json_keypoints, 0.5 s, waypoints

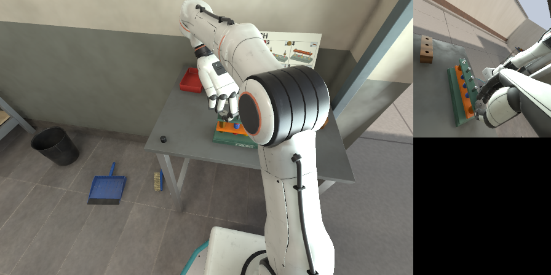R 516 208 130, -1 0 -100, -71 -71 1, 22, tips 19 45 176, 33 88 178, 9 89 178, -14 61 80, -31 59 72. Base. Camera 16 172 597, 62 12 -78, 19 -98 0
{"arm": {"points": [516.9, 208.0, 249.5, 530.8, 222.4, 129.3, 501.0, 192.7, 129.7], "thumb": [19.5, 45.2, 176.4], "index": [32.7, 88.2, 177.6], "middle": [9.2, 88.9, 178.1], "ring": [-14.1, 61.4, 79.7], "little": [-30.9, 59.3, 72.3]}, "base": [0.0, 0.0, 0.000]}

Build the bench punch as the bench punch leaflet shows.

{"arm": {"points": [517.4, 207.6, 249.7, 534.5, 225.1, 129.6, 498.5, 189.6, 129.9], "thumb": [19.6, 39.4, 176.5], "index": [33.1, 94.0, 177.7], "middle": [9.0, 94.5, 178.4], "ring": [-14.2, 61.1, 80.6], "little": [-30.6, 58.8, 73.3]}}
